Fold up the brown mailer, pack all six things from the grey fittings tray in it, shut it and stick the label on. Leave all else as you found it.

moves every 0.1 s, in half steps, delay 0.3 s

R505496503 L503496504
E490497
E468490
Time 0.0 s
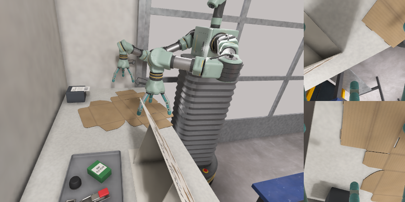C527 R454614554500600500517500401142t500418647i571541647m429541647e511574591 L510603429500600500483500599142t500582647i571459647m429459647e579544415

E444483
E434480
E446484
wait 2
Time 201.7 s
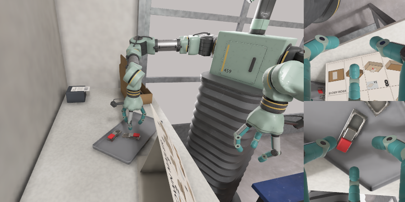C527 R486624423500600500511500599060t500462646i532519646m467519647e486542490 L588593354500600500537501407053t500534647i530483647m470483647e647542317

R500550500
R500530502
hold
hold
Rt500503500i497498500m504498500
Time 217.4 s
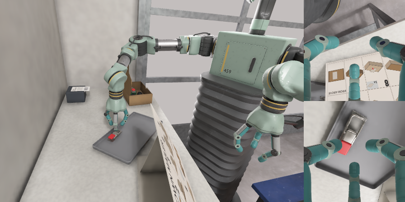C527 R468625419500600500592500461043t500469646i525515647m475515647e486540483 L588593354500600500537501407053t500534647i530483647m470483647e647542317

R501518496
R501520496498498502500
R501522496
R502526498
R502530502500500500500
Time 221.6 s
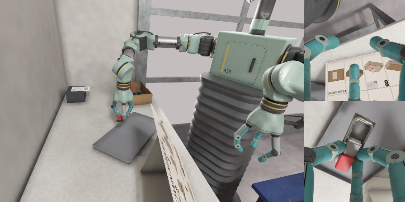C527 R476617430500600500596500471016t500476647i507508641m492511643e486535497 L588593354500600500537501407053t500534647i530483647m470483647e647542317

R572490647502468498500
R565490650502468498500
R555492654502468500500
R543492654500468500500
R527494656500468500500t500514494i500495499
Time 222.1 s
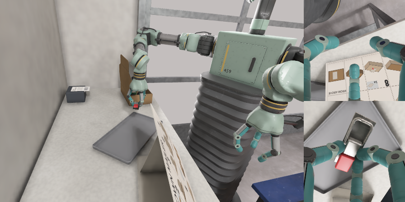C527 R491614459500600499600500493016t500476647i507508641m492511643e494532526 L588593354500600500537501407053t500534647i530483647m470483647e647542317

R512494653502468500500
R495494648502468500500
R479496641502466500500e615518585
R467500631502466500500e597512564
R461504620500468500500
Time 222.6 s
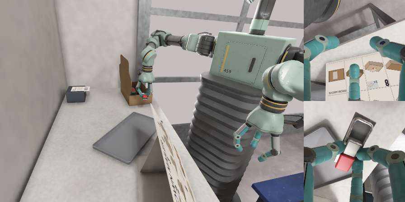C527 R499613490500600499599500515016t500476647i507508641m492511643e516537557 L588593354500600500537501407053t500534647i530483647m470483647e647542317

R460512604502478500500
R462522587
R475536556500494502500
R488550531500498502500
R498562511e488516492
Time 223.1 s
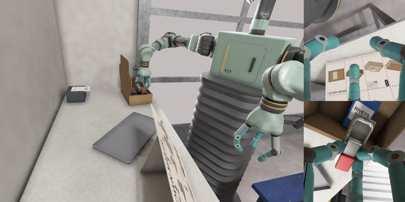C527 R493614517501600499593499536016t500476647i507508641m492511643e536539570 L588593354500600500537500407053t500534647i530483647m470483647e647542317

R502564502
R502556500
R502544500t500511496i500496500m503494497
R504526499t500504499i500499500m501498499
Rt500499500i501500500m499500500
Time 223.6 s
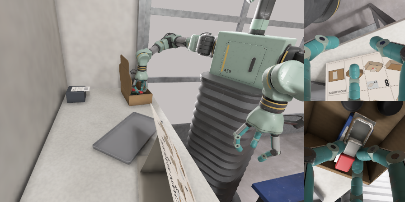C527 R490624524501600500592500538016t500476647i507508641m492511643e537541570 L588593354500600500537500407053t500534647i530483647m470483647e647542317

Rt500498500i502501500m498501500
Rt500497499i503502500m497501500
Rt500496499i504502500m496502500
Rt500491499i514506503m485505502
Rt500494500i516506504m484505503
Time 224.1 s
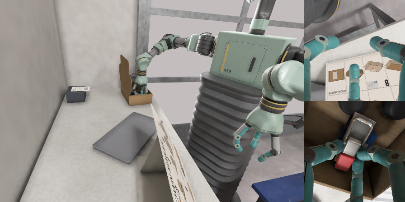C527 R490631524500600500592500538019t500474647i508509641m491512643e535542569 L588593354500600500537500407053t500534647i530483647m470483647e647542317

Ri515505504m486503503
Ri510503503m488502503
Rm489502502
Ri503501501m490502502
Rm491502501
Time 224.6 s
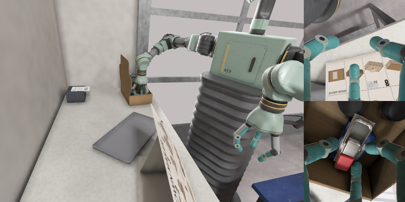C527 R489631524500600500592500538043t500466646i523515645m479516645e535542569 L587593354500600500537500407053t500534647i530483647m470483647e647542317

Rm492502501
hold
hold
R501482504
R500466508m496500500
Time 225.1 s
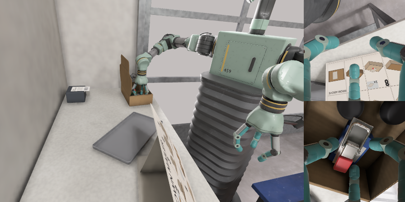C527 R489631524500600500592500538052t500466647i529517646m470517647e535542569 L588593354500600500537500407053t500534647i530483647m470483647e647542317

R500436508m497500500
R504416501500498500500t500495500i505503500m498502499
R521418471498492502500t500487500i512507500m493506499e511488506
R541436439498482502500t500479500i519511500m486510499e495496497
R555462409497472505500t500478500i520511500m483511500e480500490
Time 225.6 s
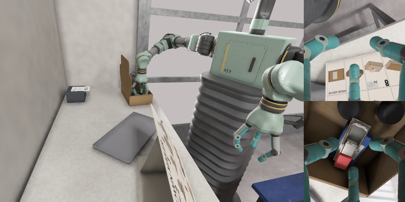C527 R489626525500600500592500538055t500466647i529517646m465518647e537541570 L588593354500600500537500407053t500534647i530483647m470483647e647542317

R561482390497464505500e457502478
R563496379495460505500
R562504371495460505500i503502500
R555510367493458505500
R546516364493458505500
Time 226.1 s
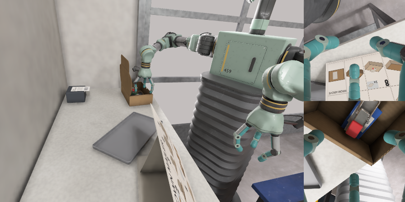C527 R496615513498600498587503550101t500441647i550529647m449529647e536539570 L588593354500600500537500407053t500534647i530483647m470483647e647542317

R536524366493458505500
R529530370493458505500
R523536381493458506500
R518542396493460506500
R513548424495468503500
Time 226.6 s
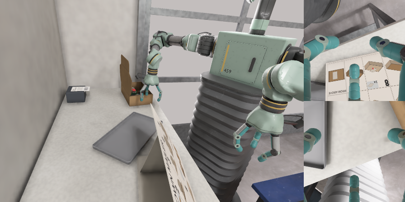C527 R505618485495600494568508573106t500439647i553531647m447530647e515537556 L588593354500600500537500407053t500534647i530483647m470483647e647542317

R508548449495478503500
R505534474
hold
R504504497498498500500
hold
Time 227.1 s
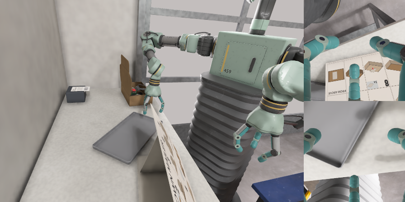C527 R508627466494599489547513587106t500439647i553531647m447530647e498538534 L588593354500600500537500407053t500534647i530483647m470483647e647542317

hold
hold
R500516498
R497536496
R495544495
R496540491500498500500
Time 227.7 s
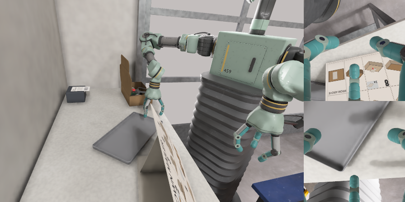C527 R508629464494599487545514588106t500439647i553531647m447530647e497539533 L588593354500600500537500407053t500534647i530483647m470483647e647542317

R495524487
R494512483
R489502478
R487498474498500502500
R478496464
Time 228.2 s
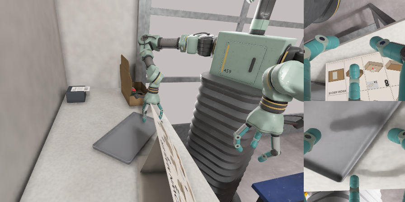C527 R507637463494599488545514588106t500439647i553531647m447530647e495543529 L588593354500600500537500407053t500534647i530483647m470483647e647542317

R472496451496500503500
R463496438495500503500
R458496431495500503500
R454494424493500504500m501498500e480498441
R449494420493500504500
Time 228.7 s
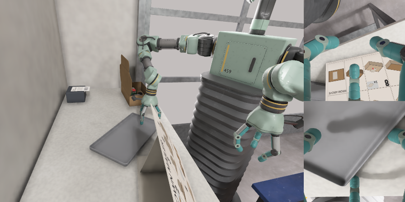C527 R503637457493599487544515588107t500439647i553531647m447532647e493543523 L588593354500600500537500407053t500534647i530483647m470483647e647542317

R445494421491494506500
R439494422489488506500
R432494426487480507500
R428494427487474505500
R428492427487472505500m500501500e491496453
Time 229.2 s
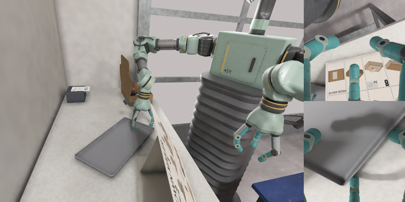C527 R493637441491598482543520588106t500439647i553531647m447531646e489544512 L588593354500600500537500407053t500534647i530483647m470483647e647542317

R430492424485470505500i500499500m500501500e491498447
R437494429485472505500i500498500
R444494434487474505500
R458494443489478504500
R469494457492484502500
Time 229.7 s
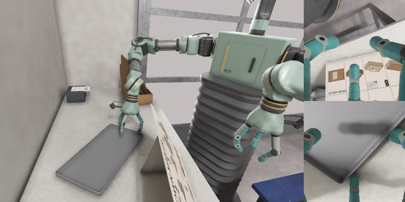C527 R478636426492596473528529592106t500439647i553532647m447531647e487544503 L588593354500600500537500407053t500534647i530483647m470483647e647542317

R483496475494490501500
R494496489
hold
R502496500i501498500
hold
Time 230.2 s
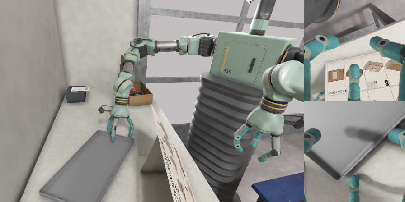C527 R469636415495593465514535593106t500439647i553531647m447531647e486545495 L588593354500600500537501407053t500534647i530483647m470483647e647542317

hold
R503484504t500491500i508503500m492504500
R503472505500502500500t500486500i514507499m488507500
R502466502500512500500t500488500i515508499
R501470494500526500500i506505500
R495478487500538500500i500501500m498501500
